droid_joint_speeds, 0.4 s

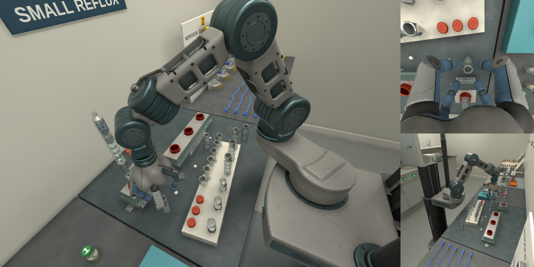R joints 32 -79 25 103 0 52 1, 467 199 116, 0 0 -100, 70 72 0, 54, tips 0 -37 157, 36 0 157, 0 37 158, -36 0 157. Torso joints 593. Base. Camera 193 390 604, 38 -65 -66, -89 -45 -7

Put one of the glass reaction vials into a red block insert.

[-0.01, 0.00, 0.01, 0.00, 0.00, 0.00, 0.02, 0.66, 0.000, 0.000, 0.000, 0.000, 0.000, 0.000, 0.000, 0.000, 0.000, 0.000, 0.000, 0.000, 0.000, 0.000, 0.000, 0.000]
